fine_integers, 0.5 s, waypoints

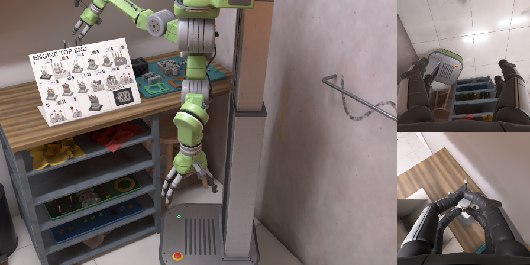R 621 -479 1053, 61 -5 -79, -9 -100 0, 0, tips 18 -6 146, 18 6 146, -18 11 147, -18 -12 147. L 96 468 924, 0 0 -100, 93 37 0, 126, tips 18 74 147, 18 -74 147, -18 -74 147, -18 74 147. Base. Camera 103 1475 1782, -2 -84 -54, -100 1 2
62054,-47871,105320,29406,-1281,10132,0,1842,-588,14636,1842,619,14639,-1842,1140,14698,-1842,-1172,14653,9647,46822,92416,17599,26000,2,12610,1842,7399,14658,1842,-7408,14653,-1842,-7409,14653,-1842,7406,14654,0,0,0

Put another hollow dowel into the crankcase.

61952,-47849,104174,29388,-1286,10155,0,1842,-126,14414,1842,-69,14348,-1842,291,14393,-1842,-454,14377,9594,46830,92420,17593,25997,13,12610,1842,7401,14657,1842,-7408,14653,-1842,-7408,14653,-1842,7409,14653,2,1,2
